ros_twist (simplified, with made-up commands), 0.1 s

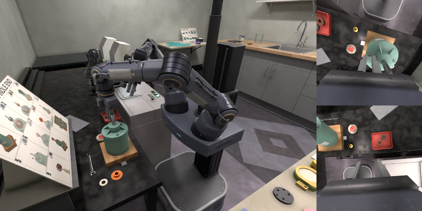R 335 -241 953, 38 0 -93, 0 -100 0, 48. L 500 -49 935, 0 0 -100, -17 98 0, 14. Base. Camera 609 622 1366, -41 -77 -49, -88 48 0

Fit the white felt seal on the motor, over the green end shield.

right_twist: {linear: {x: 0.000, y: 0.000, z: 0.000}, angular: {x: 0.00, y: 0.00, z: 0.00}}
right_gripper: {position: 0.048}
left_twist: {linear: {x: 0.027, y: -0.060, z: 0.037}, angular: {x: -0.03, y: 0.04, z: 0.23}}
left_gripper: {position: 0.048}
cmd_vel: {linear: {x: 0.000, y: 0.000}, angular: {z: 0.00}}
